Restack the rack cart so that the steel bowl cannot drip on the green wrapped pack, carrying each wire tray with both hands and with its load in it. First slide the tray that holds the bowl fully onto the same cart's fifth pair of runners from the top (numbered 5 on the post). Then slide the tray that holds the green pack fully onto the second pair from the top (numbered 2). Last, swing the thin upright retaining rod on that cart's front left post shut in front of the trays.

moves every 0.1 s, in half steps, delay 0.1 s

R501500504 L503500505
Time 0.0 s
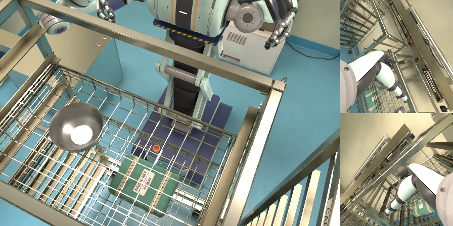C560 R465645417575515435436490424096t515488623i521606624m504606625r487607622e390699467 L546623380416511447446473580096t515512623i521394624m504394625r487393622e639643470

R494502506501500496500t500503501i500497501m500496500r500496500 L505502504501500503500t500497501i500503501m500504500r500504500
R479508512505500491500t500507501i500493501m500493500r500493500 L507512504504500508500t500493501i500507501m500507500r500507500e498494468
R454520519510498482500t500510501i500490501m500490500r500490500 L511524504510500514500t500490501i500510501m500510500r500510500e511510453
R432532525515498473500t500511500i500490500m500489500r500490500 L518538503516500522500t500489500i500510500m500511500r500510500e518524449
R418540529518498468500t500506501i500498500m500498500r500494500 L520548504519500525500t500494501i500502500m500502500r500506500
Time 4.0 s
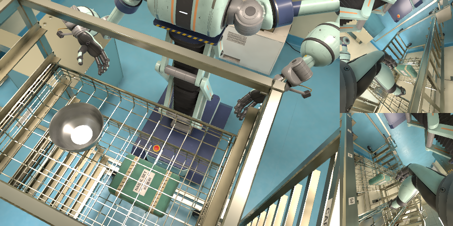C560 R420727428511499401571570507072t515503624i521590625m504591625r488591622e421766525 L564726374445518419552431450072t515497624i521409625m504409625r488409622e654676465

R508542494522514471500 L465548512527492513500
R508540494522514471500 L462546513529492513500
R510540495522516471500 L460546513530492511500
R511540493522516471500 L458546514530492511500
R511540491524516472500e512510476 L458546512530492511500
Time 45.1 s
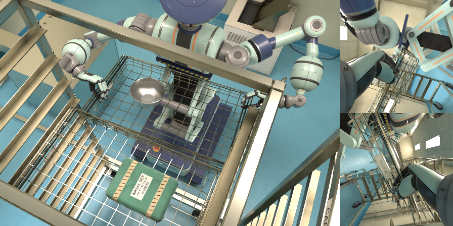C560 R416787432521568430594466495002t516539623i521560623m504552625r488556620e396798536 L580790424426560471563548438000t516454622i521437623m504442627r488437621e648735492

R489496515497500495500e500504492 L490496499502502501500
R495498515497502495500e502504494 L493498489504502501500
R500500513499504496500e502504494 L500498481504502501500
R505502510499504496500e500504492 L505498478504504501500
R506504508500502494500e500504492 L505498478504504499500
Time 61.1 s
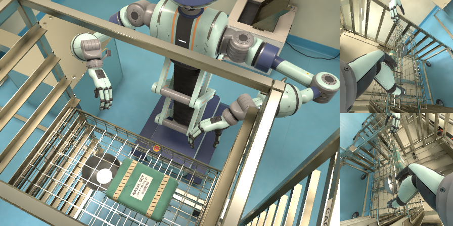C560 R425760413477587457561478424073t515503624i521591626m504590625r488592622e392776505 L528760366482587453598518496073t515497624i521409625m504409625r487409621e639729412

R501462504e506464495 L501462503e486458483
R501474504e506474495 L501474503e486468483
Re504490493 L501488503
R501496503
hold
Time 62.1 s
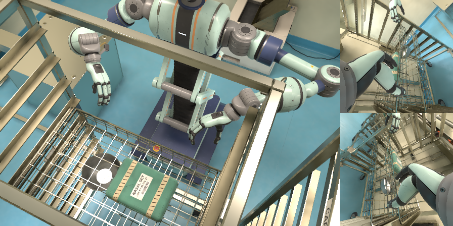C560 R425753412477587457561479424073t515503624i521591626m504590625r488592622e393768506 L528753365482586453598518496073t515497624i521409625m504409625r487409621e639720412

R472510441 L472510441
R473518439 L473518439
R478526449 L476526449
R486536471 L486536472
R495544490 L495542490
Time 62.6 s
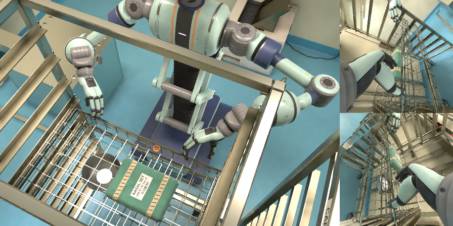C560 R419757399477587457561479424073t515503624i521591626m504590625r488592622e395770498 L522756353482587453598518496073t515497624i521409625m504409625r487409621e631721403

R501542504 L503542505
R505534512 L505536510
R507520517499498497500 L508522515501500503500
R511512524502496494500i502497500 L512514523506500502500
R518510541501494490500i503494501 L519510540511502504500
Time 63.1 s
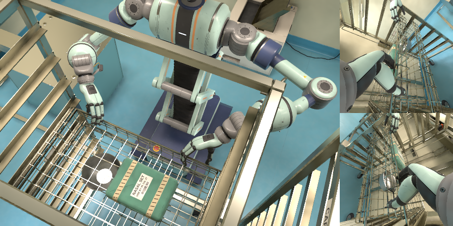C560 R418766397477587456561477424075t515503624i518594625m504590625r488592622e397774503 L521765350481586453598519496074t515497624i519407625m504409625r487409621e631724403

R523508555500494485500i503494501 L526510556515504507500i503505501
R526510571502492480500i503494501 L534510571518506510500
R530510579501490475500i503493501 L538510579521506513500i504507502
R531510581501490475500i504493501e514506569 L540510580521506513500
R533508582501490475500i503494501 L539512582523504513500i504508501
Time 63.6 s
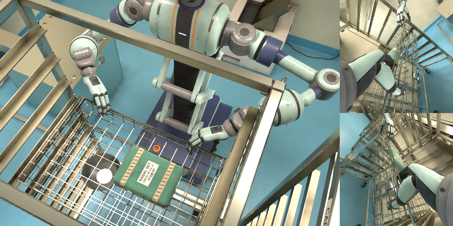C560 R424768411494589455560467427073t515503624i520592625m504590625r488592622e399777517 L527767364472590465596529497074t515497624i519406625m504409625r487409621e640723413

R533506582501492475500 L539512582522504515500i503508501
R533506582500492473500 L539512582522504515500i503508501
R534506580500492473500 L539510582522504515500
R534506578500494473500 L538510579522502515500e521496546
R529504568501494477500i500499500 L534510571519502512500e517504541
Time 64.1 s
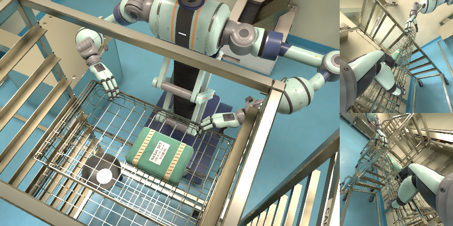C560 R433770430518588455556454431071t515503624i523588626m504590625r488592622e409780539 L536769384458590484590543503073t515497624i522409626m504409625r487409621e649718431

R524504556500496481500i499500500 L528506559515502511500
R517502539500496487500 L520504542510502507500i500504500
R511502524500498492500i499501500 L515502526506502506500
R495500509 L513500504i499502500
R479498502i500501500 L519498485
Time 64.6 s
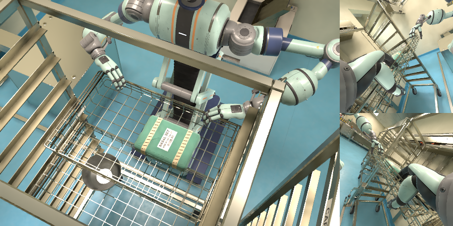C560 R439771442532584456550446433072t515503624i521589626m504590625r488592622e420783550 L541771397451587495586550508071t515497624i522412626m504409625r487409621e653718443

R455496509 L544496472500500500500i500501500
R438496523499498502500i500501500 L567496467i499497500
R440498525494494506500 L574496464496504501500i499496500
R453498515488488511500t497501500e481496486 L563498467491510503500e499518491
R468498502484484516500e475498467 L538498472484516505500e496522474
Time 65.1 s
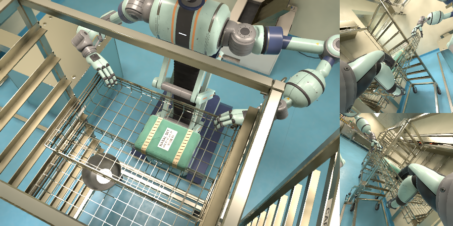C560 R428771446532584456552445435073t518502625i521590626m504590625r488592622e419782551 L553770390450586495586551507072t515497624i521411626m504409625r487409621e654719449

R476496495483482520500e470498463 L520498475477520505500e494520460
R483498495483482520500e470498463 L510500482475522507500
R484498497483480520500t501500500e471496466 L507498485474522509500
R484498497483480520500e472496464 L507498485474524509500
R483496493483482520500 L507498483475524507500
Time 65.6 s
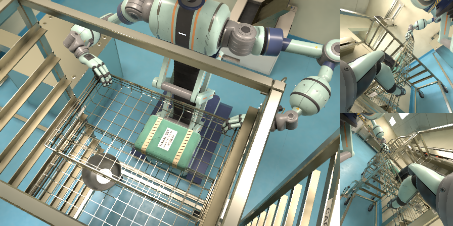C560 R421770444526581448570447452072t514503625i521590626m504590625r488592622e416782546 L559770383443581488582555482072t515497624i521410626m504409625r487409621e654724447

R477498478481482519500 L506498481473524506500
R474498463481482519500 L502494482474522509500
R471500451483482520500 L500492481474522509500
R469498444483482520500 L500492481475522507500
R468500442484482518500 L497492476475522507500
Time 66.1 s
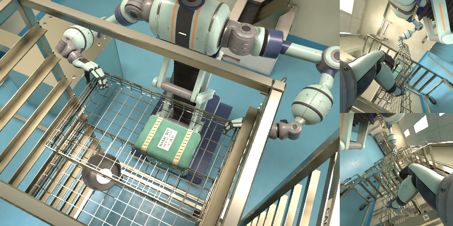C560 R415770436522577440585455473072t515503625i521590626m504590625r488592622e409781537 L559769378434573483571553453072t515497624i521410626m504409625r487409621e652725439

R468500442486486517500e463490417 L493494470477520507500
R475502452491492510500 L489498469486514504500
R485500468 L488500471
R494498486 L493498483
R499498497
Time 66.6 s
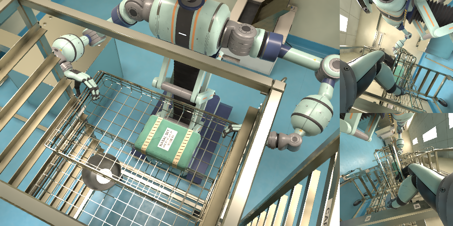C560 R408770423520573435592463487072t515503625i521590626m504590625r488592622e402778523 L557768371428567482561547436072t515497624i521410626m504409625r487409621e648724428

hold
hold
R503498503t500501500i500499500m500498500r500499500 Lt500497500m500502500r500502500
R504498501t500504500i500496500m500495500r500496500 Lt500494500i500503499m500505500r500505500
R506500502t500504500 L501500504t500494500m500505500r500505500
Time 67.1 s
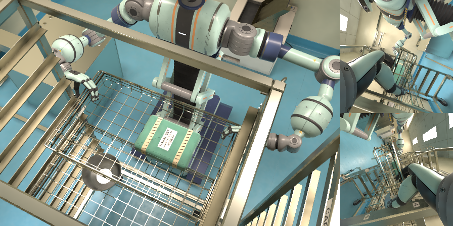C560 R408770422520573435592463487072t515503625i521590626m504590625r488592622e401778522 L556768369428567482561547436072t515497624i521410626m504409625r487409621e647723427

R506500502t500504500i500496500m500495500r500496500 Lt500495500i500504500m500505500r500505500
R506498502t500504500i500496500m500495500r500496500 L501498504t500495500i500505500m500505500r500505500
R506498502t500504500i500496500m500495500r500496500 Lt500495500i500506500m500505500r500505500
R506498502t500504500i500495500m500495500r500495500 Lt500496500i500505500m500505500r500505500
R506498502t500504500i500495500m500495500r500495500 L499498504t500496500i500505500m500505500r500505500
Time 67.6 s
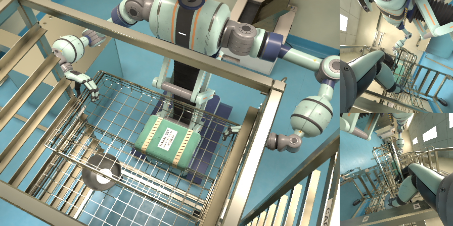C560 R409770421520573435592463487058t515509625i521584626m504582625r488585622e402778522 L556768369428567482561547436056t515488624i521417625m504418625r487418621e648723427

R506498502t500504500i500495500m500495500r500495500 Lt500496500i500505500m500505500r500505500
R506498502t500504500i500495500m500495500r500495500 Lt500496500i500505500m500505500r500505500
Rt500504500i500495500m500495500r500495500 Lt500496500i500505500m500505500r500505500
Rt500504500i500495500m500495500r500495500 Lt500496500i500505500m500505500r500505500
Rt500504500i500494500m500495500r500494500 Lt500496500i500504500m500505500r500505500
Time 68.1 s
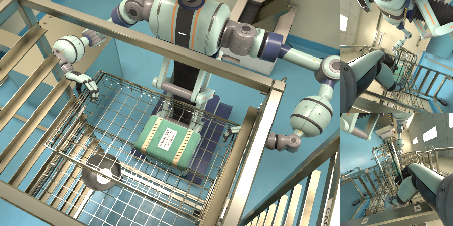C560 R410770421520573435592463487046t515514625i521577626m504575625r488578622e402778522 L556768369428567481561547436044t515483624i521424625m504425625r487424621e648723427

Rt500505500i500494500m500495500r500494500 Lt500496500i500504500m500505500r500505500
Rt500505500i500494500m500495500r500494500 Lt500496500i500504500m500505500r500505500
R501500503t500505500i500494500m500495500r500494500 Lt500496500i500504500m500505500r500505500
Rt500505500i500494500m500495500r500494500 Lt500496500i500504500m500505500r500505500
R501498503t499505500i500499500m500495500r500494500 Lt500496500i500504500m500505500r500505500
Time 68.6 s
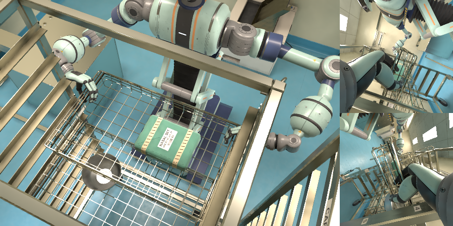C560 R410770421520573435592463487031t515521625i521568626m504567625r488569622e402778522 L556768369428567482561547436030t515477624i521431625m504432625r487432621e648723427

R501496503t499505500m500495500r500494500 L501496503t500496500i500504500m500505500r500505500
R501494504t500506500m500495500r500494500 L501492504t500496500i500504500m500505500r500505500
R503494509t500506500m500495500r500494499 L503492509t499496500i500504500m500505500r500505500
R507496519t500506500m500495500r500494499 L509496519t499496500i500505500m500505500r500505500
R515498534t500506500m500495500r500495500 L515498534t500495500i500502500m500505500r500505500
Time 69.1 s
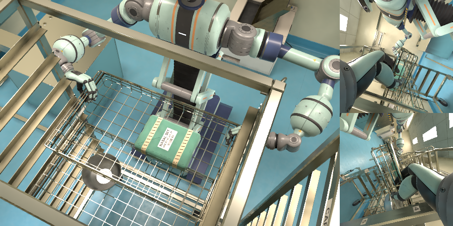C560 R410770421520573435592463487017t515530625i521566626m504558625r488559622e401778522 L556767370429567481561547436016t515471624i521437625m504441625r487441622e648724428

R520498548t500506500m500495500r500496500 L521498546t500495500i500499500m500505500r501500500
R527498561t500506500m500495500r500496500e517508533 L528498559t500495500m500505500r500499500
R529498568t501509497i500494499m500498499r500498499e522510536 L532498566t500495500m500501500e513510544
R530498570t503525489i499485495m500494495r500497498e525510539 L532498571t501493498i500504499m500503498r500502499
R530498572t506538478i499477491m501489492e528508538 L532498573t503477490i500515495m500509495r501505498
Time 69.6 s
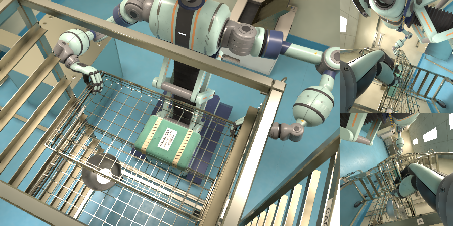C560 R415770433520573434592463486008t514536625i521565626m504553626r488555623e406780533 L561767381429567481561547436008t515464625i520437625m504446627r487442622e652725440

R532496573t507539476i499481492m501486492r501492496e530508539 L533498575t505464480i500523490m501514492r501507497
R530494570t507539477i500487495m501484492r502490495e531508535 L532498573t506461476i500522490m501515491r501507497
R528494565t507538477m500484491e528508530 L531498568499502502500t505461477i499519492m500515491
R522494557e523506522 L526496558t505462477i499517493m499516491
R517496541 L518496541i503518493
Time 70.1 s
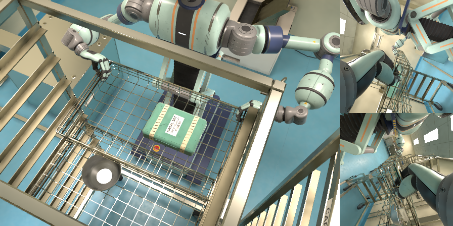C560 R422770450519574435592464485000t515540623i521555622m505553626r488555622e417783547 L568767398429568480562546437000t514460623i516444623m504447626r488444621e655726460

R511496526 L513496527
R506496514 L508496515
hold
hold
hold
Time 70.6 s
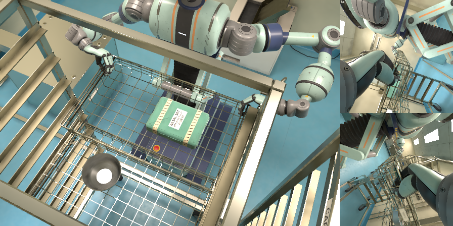C560 R425770455519574435592464486000t516540623i522555623m506553626r488555622e421783551 L571767404430568480562546436000t515460623i517444623m504447626r488444621e655726467

hold
Ri499489496m499484490
R501494504
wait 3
R503494505 L503498503t502480491i502510496m501509495r500503499
L506498502t500501500i500501500m500501500r500501500
R501492504 L507496498i500499500m500499500r500499500
L506496494
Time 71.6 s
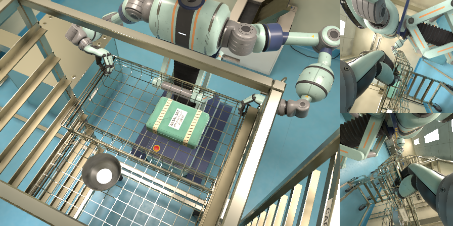C560 R425769455519574435592464486000t516540623i522555623m506553625r488555622e421783551 L571767404429568481562546436002t515461623i517443623m504446626r487443622e655726467

R501492504 L500498481t500500499i500500499m500500499r500499499
Ri498490496m500483489r500490495 L493500468m500500499r500499499
L487502456499498502500t500505500i499497500m500496499r500496499
L486502452t500510501i500489501m501488499r501492500
Rr502489495 L488502458t500512501i502483501m501483498r501491500
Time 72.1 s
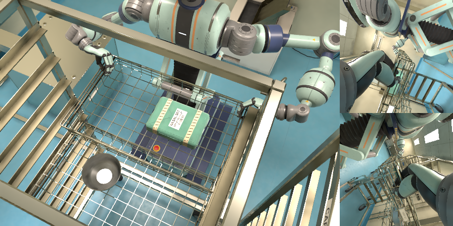C560 R425769455519574435592464486000t515540623i520555623m504553625r487555622e421783550 L569767398428567481561547436008t515463623i516439623m503442626r487439621e655726460

L492502472t500511501i502483501m501487499r500488500e493506441
R502492507 L495500488i503492501m500495500r500493500e495504456
Lt500504501i503500501r499497500
Li502504500
Li501504500
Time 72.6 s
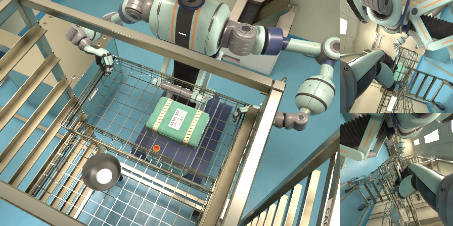C560 R425769455519574435592464486000t515540623i520555623m503553625r488555622e421783550 L567768391428567481561547436038t515477624i520422625m504427625r488427621e654727452

Lt500498500i500501500m500501500r500501500
Rt505538478i500491497r501489494 L501498504t500495500i500504500m500505500r500505500
L498500506t500495500i500505500
L498500506t500495500m500505500r500504500
L498500506t500496500i500505500m500505500r500504500
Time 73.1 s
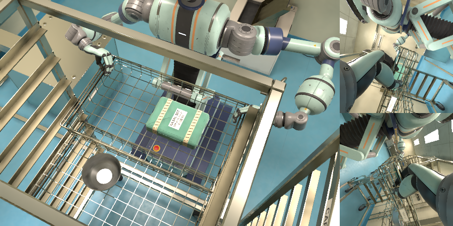C560 R425769455519574435592464486000t515540623i520555623m503553625r487555622e421783550 L566768392428567481561547437028t515474625i521429625m504432625r487431621e654727453

Lt500496500i500505500m500505500r500504500
Lt500496500i500505500m500505500r500504500
Lt500496500i500505500m500505500r500504500
Lt500496500i500505500m500505500r500504500
Lt500495500i501500500m500505500r500505500
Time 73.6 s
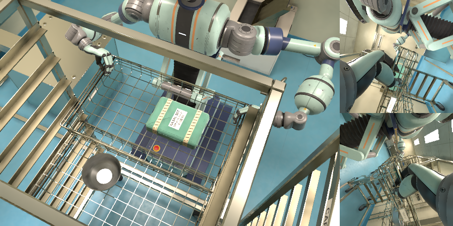C560 R425769455519574436592464486000t515540623i520555623m503553625r487555622e421783550 L566768392428567481561547437015t515468625i521435625m504439625r487437621e654727453

Lt500495500i500499500m500505500r500505500
Rm502482488r502488494 Lt500495500m500505500r500505500
Lt500495500m500501500r501500500
Lt501491497i500506498m500503498r501502499
Lt503475489i500516495m501508496r501505498
Lt505462478i499523491m501513493r500507497
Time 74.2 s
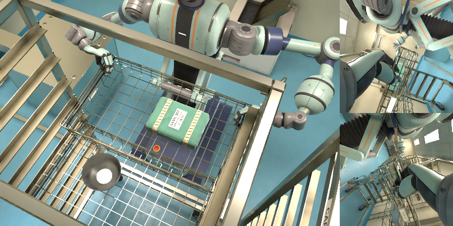C560 R425769455519574436592464486000t515540623i520555623m504553625r487555622e421783550 L566768392428567481561547437007t515462625i521436625m504443626r488441622e654727453

Lt506460475i499521491m501514492r501507497
Rt505537478i500492497 Li499519493m501514492r501507497
Lm501515492
L503494503i500517494
R500494506 L503492503
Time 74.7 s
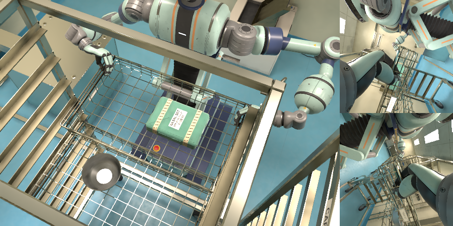C560 R425769455519574435592464486000t515540623i520555623m505553625r487555622e421783550 L566768392429568479562546437001t515459623i520442623m507445625r488442621e655726453

R503494511 L506494508
R505494518 L508494515
R509494530497500497500 L513494527
R514492542t504537478i500493498m501481487r502487493 L516494536i499515494m496515491
R518492550 L520494544
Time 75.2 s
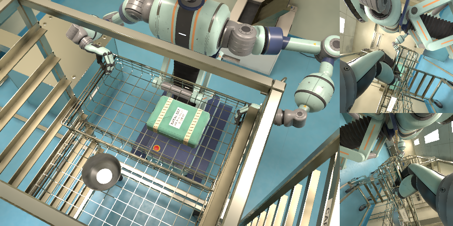C560 R426769458519574436592464486000t515540623i520555623m505553625r487555622e423783552 L566768394430568479563545437000t516460624i521443623m509445625r488443621e655726456

R518490550497500497500 L520494544e500508515
R513490540 L516494534e498506499
R508492528 L511494524501504504500e499502489
R503496516
L505494506503504505500
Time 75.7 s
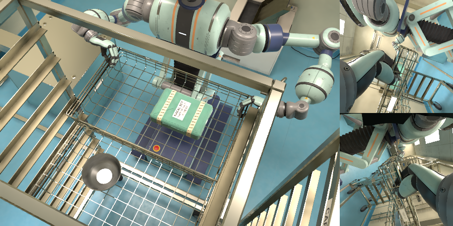C560 R429768467518574436592465485000t515540623i521556623m504553625r487555622e431784558 L570767402430568479563545437000t516459623i521443623m508445625r488442621e655726465

L505496504i499514494m497516490r501508497
R500494506
R501498504t502529486i500494498m501486491r502490495
Rt500510496i500498499m500495497r501496498
R499496504t500499500i500501500m500501500r500501500
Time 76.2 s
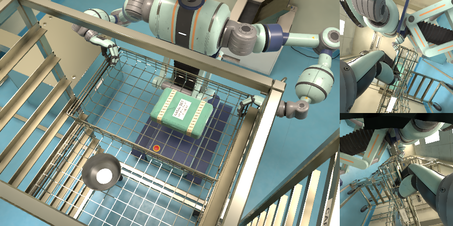C560 R430769467518574436592465485000t515540623i521556623m504553625r487554622e432784559 L570767402430568480562545436000t515459623i520442623m506445625r488443621e655726465

hold
Ri500501500r499501500
Rt499500499i500501500m500500499
Rt499498499i500503500m500502499r500502499
Rt500492500i500508501m500509499r500509500
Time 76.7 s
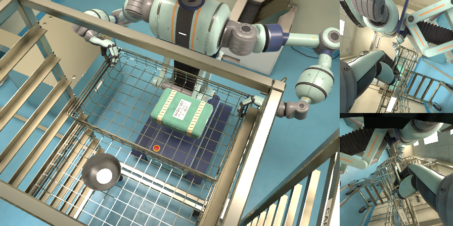C560 R429768467519573435592463486004t515537624i521557623m504555626r487557622e432784558 L570768402430568480562545436000t515459623i520443623m506445625r488443621e655726465

Rt500489501i500513502m500514499r500509499
Rt500488501i500515502m500514500r501512500 Lt507461475i501514495r500509496
Rt500488501i500515501m500511501r501511500
Rt500489500i500513500m500510500r500512500
Rt500491500i500510500m500508500r500509500 Li499512496
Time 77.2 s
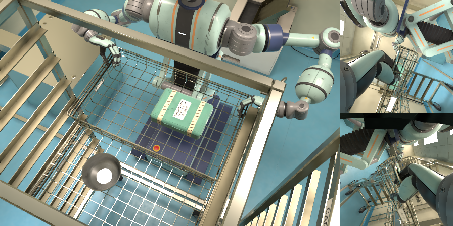C560 R429768467519573435592463486034t515524624i521575626m504572625r488571622e432784558 L570768402430568480562545436000t516459623i522443623m506445625r487443621e655726465

Ri500504500
hold
Ri500498500 L503492505
Ri500498500
Ri500497500 L503492505
R499498504i500497500
L503492505
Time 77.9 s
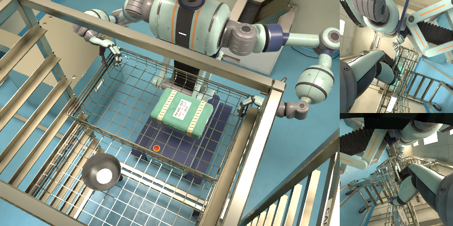C560 R429768467519573435592463486051t515515624i521581625m504579625r488580622e432784558 L570768402430568480562546436001t516459623i522442623m506445625r487443621e655726465

R498498499
R489500482 Lt506461476m499517490r502510495
R480500458 L503492505
R468500435
R462500421e416490428
